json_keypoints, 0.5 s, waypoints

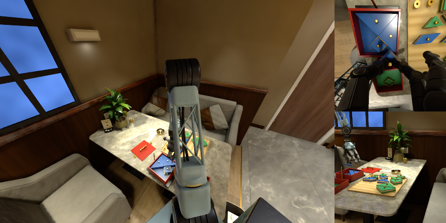R 449 -238 205, 1 -1 -100, 23 -97 1, 7, tips 0 -17 175, 30 94 176, 0 13 178, -30 108 171. Base. Camera 10 152 1020, 67 -50 -55, -60 -80 0
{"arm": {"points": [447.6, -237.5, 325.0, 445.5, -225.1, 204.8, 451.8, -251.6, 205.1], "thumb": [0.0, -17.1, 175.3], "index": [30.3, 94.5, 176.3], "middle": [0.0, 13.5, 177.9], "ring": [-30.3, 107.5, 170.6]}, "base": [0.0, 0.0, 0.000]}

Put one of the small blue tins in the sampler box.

{"arm": {"points": [434.3, -227.8, 263.0, 431.9, -217.9, 143.0, 436.5, -237.3, 143.0], "thumb": [0.0, -8.6, 171.6], "index": [30.3, 95.9, 176.0], "middle": [0.0, -0.4, 173.0], "ring": [-30.3, 108.8, 170.0]}, "base": [0.6, 0.0, 0.000]}
